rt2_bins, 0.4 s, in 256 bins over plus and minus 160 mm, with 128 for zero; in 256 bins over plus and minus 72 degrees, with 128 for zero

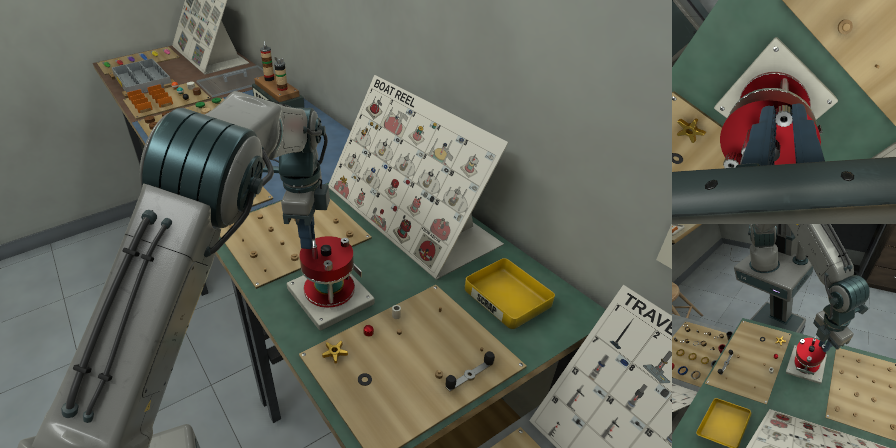R 430 479 126, 0 -1 -100, 49 87 -1, 14. Camera 266 -257 731, 23 76 -61, 94 -33 -5

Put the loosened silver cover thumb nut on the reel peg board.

0 127 128 132 129 129 206 255
